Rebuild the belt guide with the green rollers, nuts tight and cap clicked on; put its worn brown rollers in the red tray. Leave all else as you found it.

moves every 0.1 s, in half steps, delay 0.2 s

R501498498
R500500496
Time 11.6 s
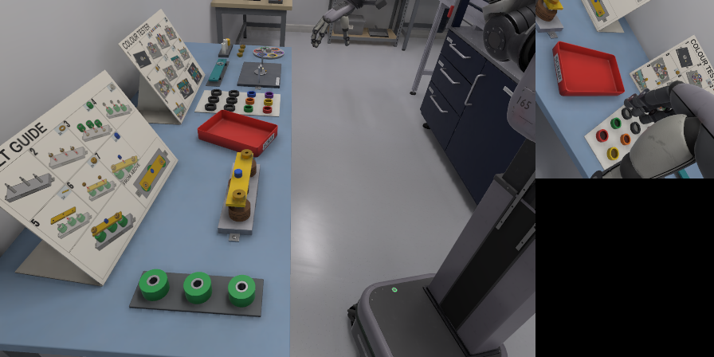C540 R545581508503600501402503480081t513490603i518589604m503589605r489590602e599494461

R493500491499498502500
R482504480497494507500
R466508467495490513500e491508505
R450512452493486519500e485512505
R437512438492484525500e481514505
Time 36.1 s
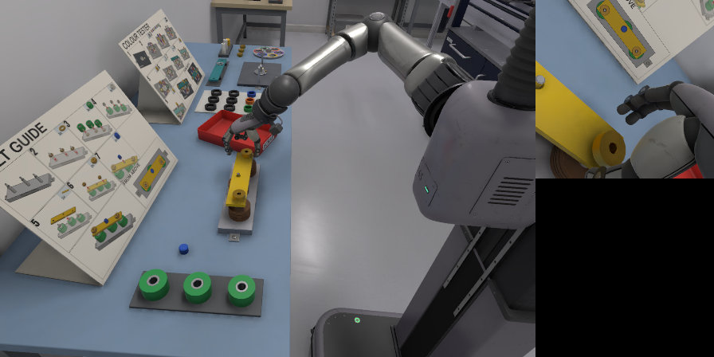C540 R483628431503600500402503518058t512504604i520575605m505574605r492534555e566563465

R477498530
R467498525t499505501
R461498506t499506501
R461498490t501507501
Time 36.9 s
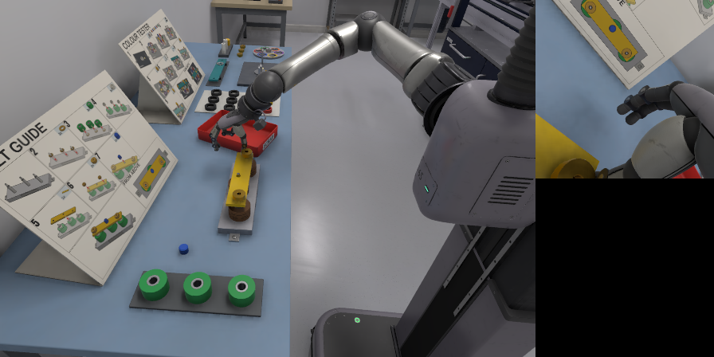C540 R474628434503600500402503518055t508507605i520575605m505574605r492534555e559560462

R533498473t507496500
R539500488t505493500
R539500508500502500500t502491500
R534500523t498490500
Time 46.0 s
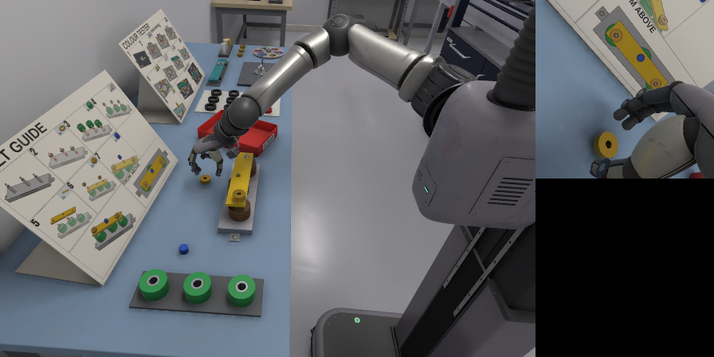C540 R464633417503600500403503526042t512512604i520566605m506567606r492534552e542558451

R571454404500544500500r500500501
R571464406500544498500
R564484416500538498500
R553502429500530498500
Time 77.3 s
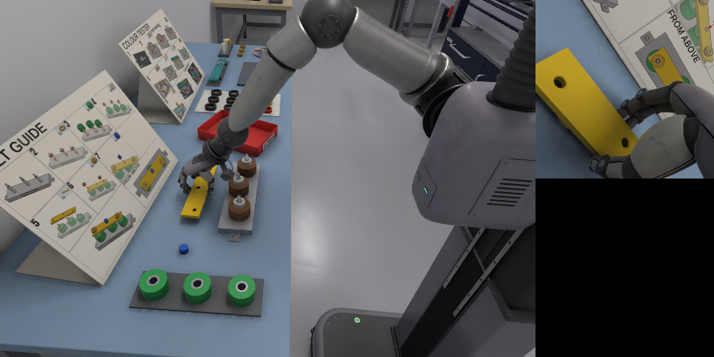C540 R456644409506600505400505508038t514514605i520565605m506565605r491536547e524540401

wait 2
Rt500515497i499493499m500493498
R502498498t500499500i500499500m500499500
Rt500498500i500501500m500501500
R502494498t500498500i500503500m500503500
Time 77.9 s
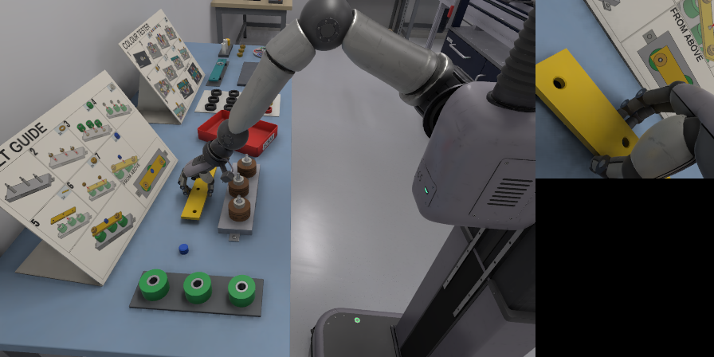C540 R456645409505600505400505508039t514514605i520565605m506565605r491536547e524540401

R502476498t500497500i500504500m500504500
R502452498t499502500i499499500m500499500r501498506
R513420495498498502500t499507500i499496500m500496500r501498508
R523398492496498504500t500517497i499491499m499491498r500499506
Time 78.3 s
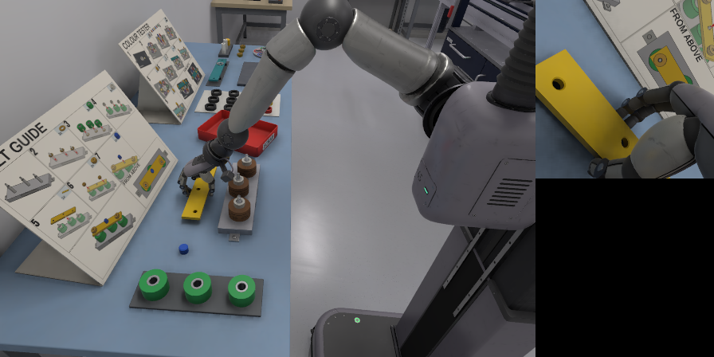C540 R456643409506600505400505508046t514510605i520568605m506568605r491536547e525538400

R531384489492498503500t500505500i500498500m500498500r500500504
R533388489492498503500t500496500i500501500m500502500
R523422490
R513460495
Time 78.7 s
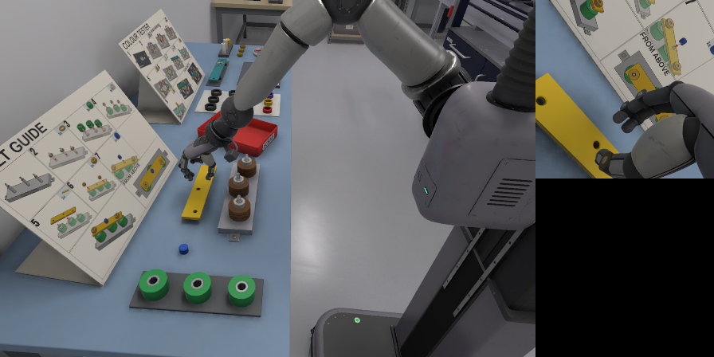C540 R460626408504600502400503507029t513521604i519563605m505563605r492534554e535524402

hold
hold
hold
hold
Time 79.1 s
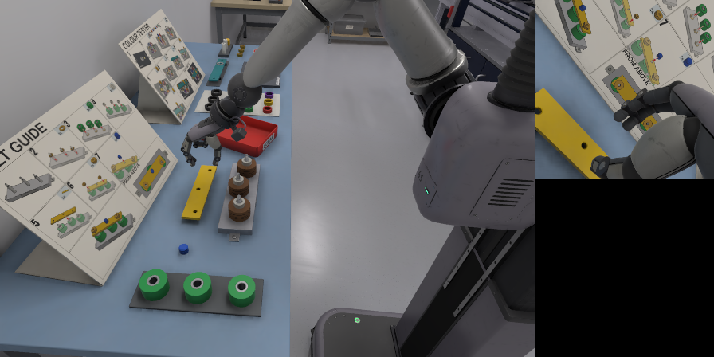C540 R462618407503600500400503506039t513514604i519565605m505566605r492534555e538521402

hold
R500502496
R502510484496496502500
R506524462491492505500
R512536439485488509500e485520551
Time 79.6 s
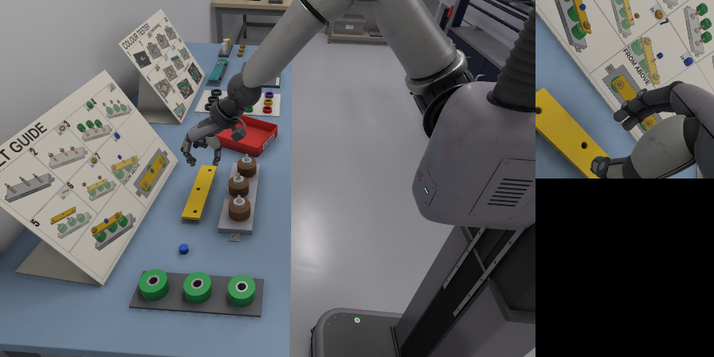C540 R462619406503600500400503506039t513514604i519565605m505566605r492534555e538521402

R518544417481486512500e481532571
R525540406481486514500e481544591
R531528407485490515500e486558605
R536510421489498513500e493568616
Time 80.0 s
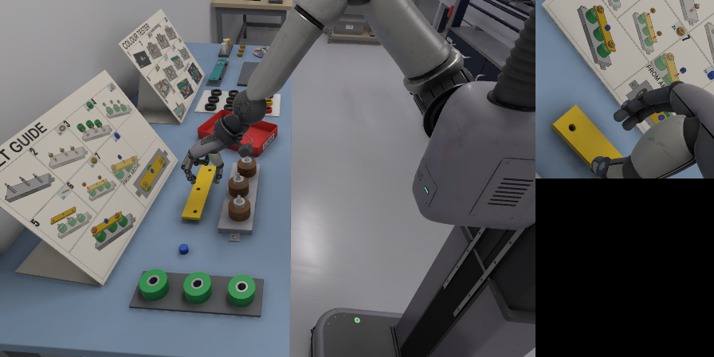C540 R464626393497599490400497498039t513514604i519565605m505566605r492534555e535526413

R542494444497504508500e503576619
R547480472506506503500e515580616
R552472499513506495500e526580607
R554470519517504490500e535572598
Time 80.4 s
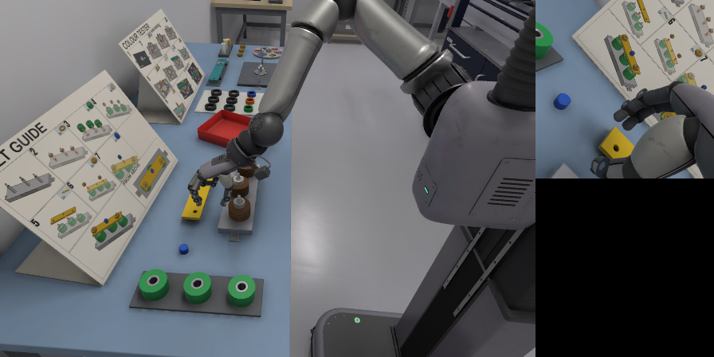C540 R470627382491599487400491499039t513514604i519565605m505566605r492534555e535538432

R553470531517500486500e537564580
R547474535518498484500e534552562
R537480532513498485500e530540545
R524488520509498491500e520522526
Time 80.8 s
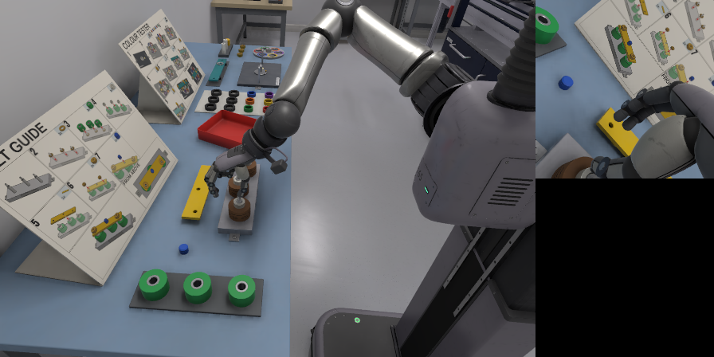C540 R480621387498600497400498500039t513514604i519565605m505566605r492534555e541550447

R513494509e509508509
R504498500502500498500e502502502
hold
hold
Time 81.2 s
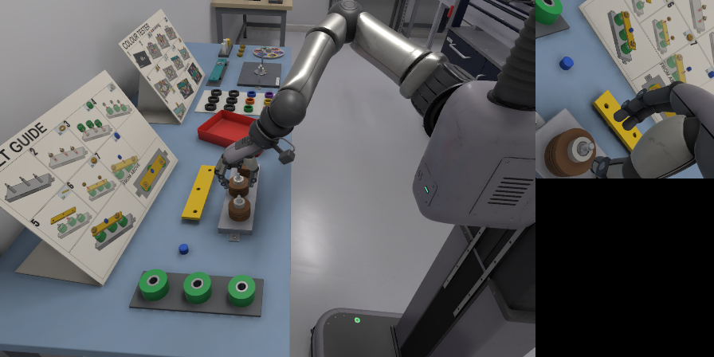C540 R483620390503600501400503499039t513514604i519565605m505566605r492534555e544553451

hold
R500532498
R500564496
R500578496
R500564498
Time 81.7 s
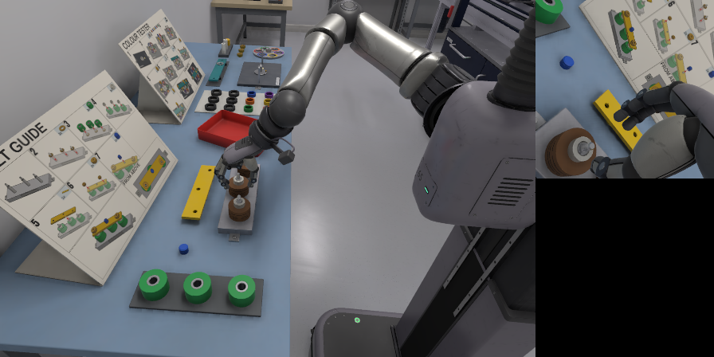C540 R483623390503600501400503499039t513514604i519565605m505566605r492534555e542555450

R502538498
hold
hold
hold
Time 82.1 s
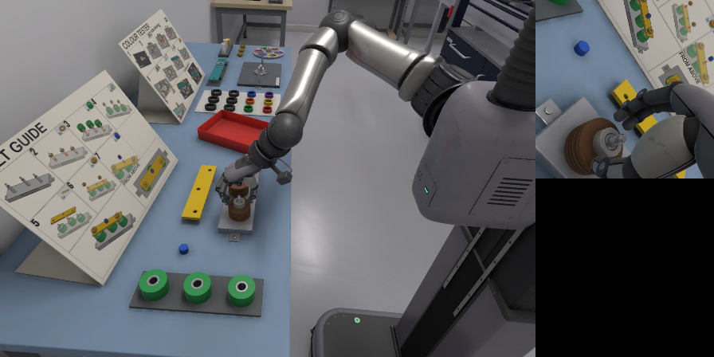C540 R483633390503600501400503499039t513514604i519565605m505566605r492534555e540558449

R500500498t500504500i500496500m500496500
R500502500t500512500i500489500m500489500
Rt500512500i500489500m500489500
Rt500511500i500488500m500488500
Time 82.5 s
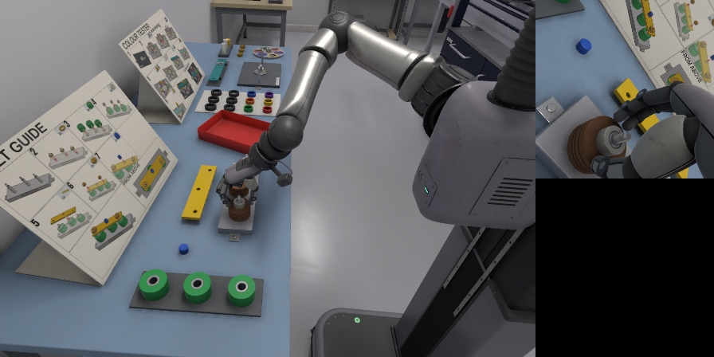C540 R483634390503600501400503499031t513517604i520561605m505562605r492534555e540559449

Rt500500499i500501500m500501500
R500498498t500506498i500499499m500500499r500500499
R500490498t501512496i499496498m500498498r500500497
R500478498t501514496i499494498m500495498
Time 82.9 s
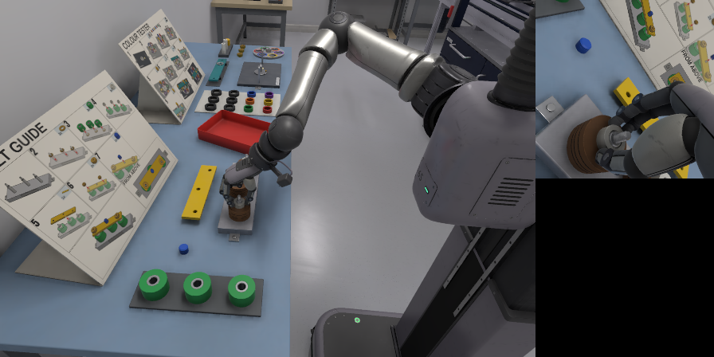C540 R483634390503600501400503499021t513522604i520556605m505556605r492534555e540559449

R498460498t501512497i499493498m500495498
R498446496t501513497i499492498m499495498r500500498e512480503
R497436486500498500500t501514496m499495498r500500498e510474501
R497442470500496500500t501509498i499494499m500497499r500500498e497474488
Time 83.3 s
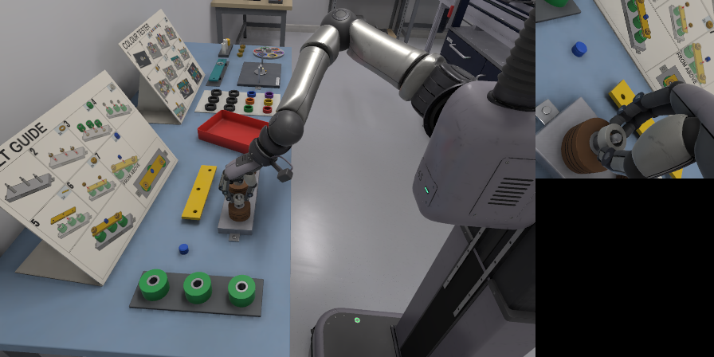C540 R483628390503600501400503499018t513524604i520555605m505555604r492534552e541556450

R488480439500492500500r500500498e465486463
R482530414502490500500r500500498e436508436
R477572403500488500500r500500498e423532422
R480592412500490500500r500501498e431548427
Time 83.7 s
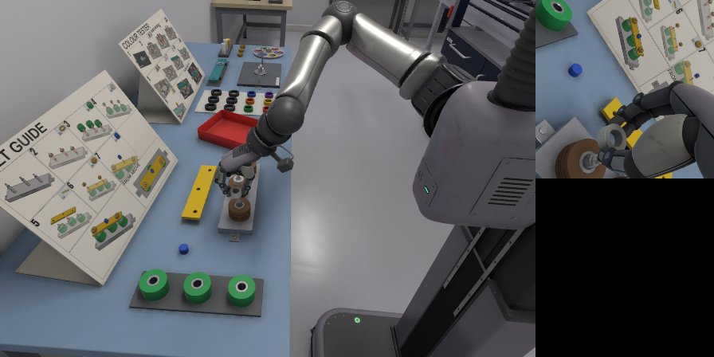C540 R481624382503600501400503495019t513524604i520555606m505555604r492534549e537554444

R486592434500492500500t501511497i499493498m500496499
R492582455500494500500t502513496i499492497m500495498
R494566475t502514496r500501499
R497550486
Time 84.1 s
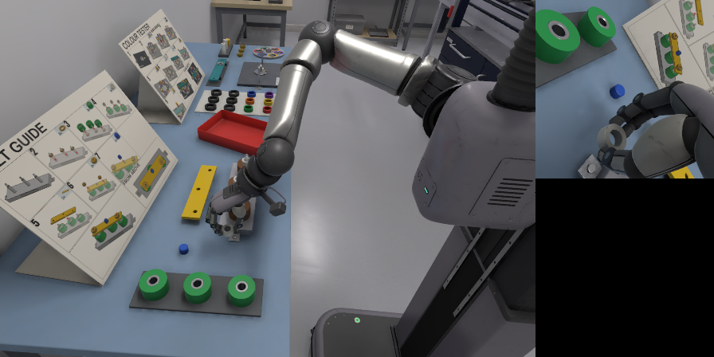C540 R477639369503600501401504490018t513524604i520555605m506555604r492535548e526562432

R501534494t501509498i499494499m499497500
R502522496
R502512498
Rm500497499
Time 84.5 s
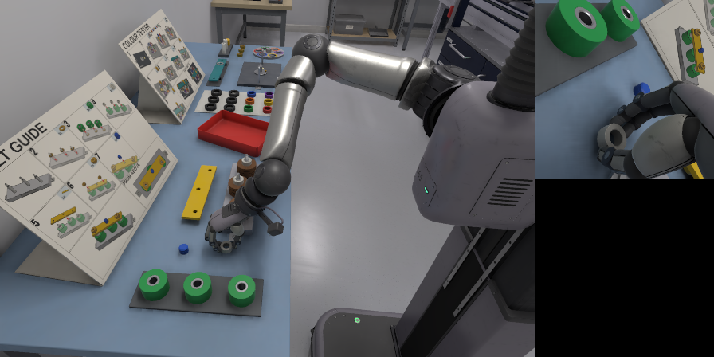C540 R477647367503600501401503489019t513524604i520555605m505555605r492536547e524566430

hold
R502500500
hold
Rt501507498i500495498m500498499
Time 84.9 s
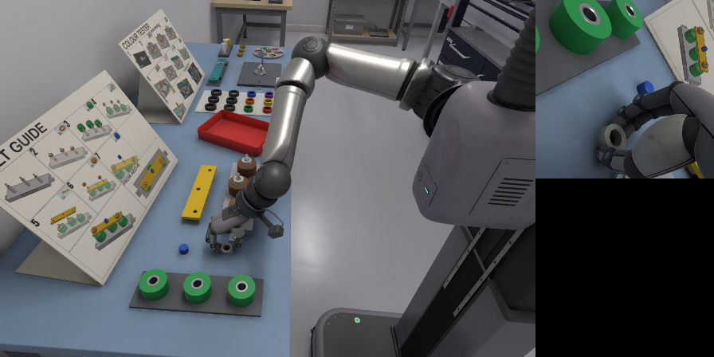C540 R477647367503600501401503489019t513523604i519555606m505555605r492536547e524566430

Rt500502500i500498500m500499500
R502498498t500499500i500501500m500501500
Rt500498500i499502500m500502500
R500494498t500497500i499504500m500504500
R500478500t500496500i500505500m500505500
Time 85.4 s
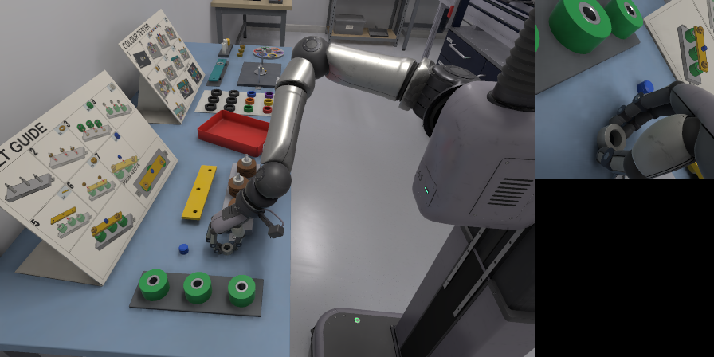C540 R477647367503600501401503489021t513522604i520556606m505555605r492536547e524566430

R502454502t500492500i500508500m500508500r500499504
R503428510m500507500r500498505e518462524
R504412524500504500500i501504500r500498506
R507410553500508500500r500499505
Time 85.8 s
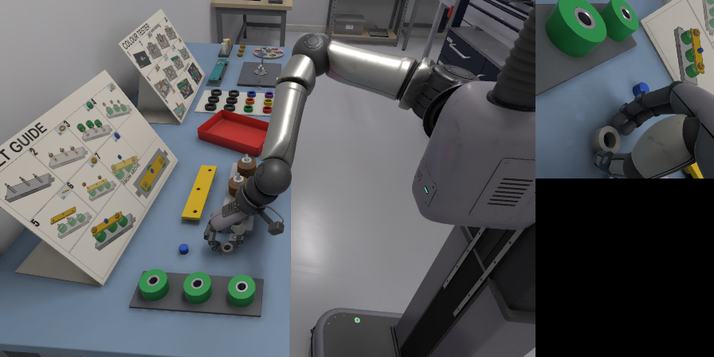C540 R477643368503600501401503490033t513516604i519563606m505562605r492535549e525562431

R508418581500510500500
R510438605500514500500r500500502
R511458616500514500500e580492586
R511478622500516500500
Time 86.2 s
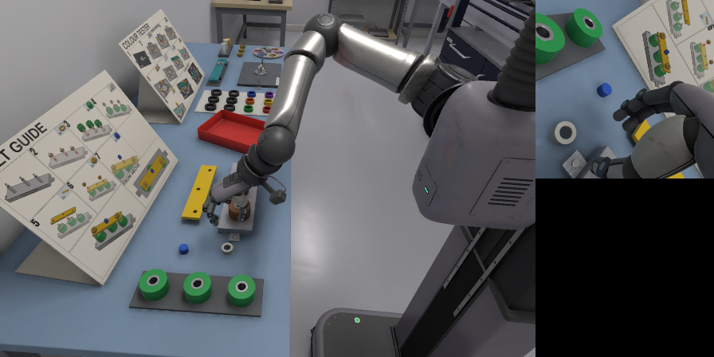C540 R478628378503600501400503494039t513513604i520565606m505565605r492534554e535554443

R511494622500516500500
R510510609500516500500
R510526589502512498500
R506536559502508498500
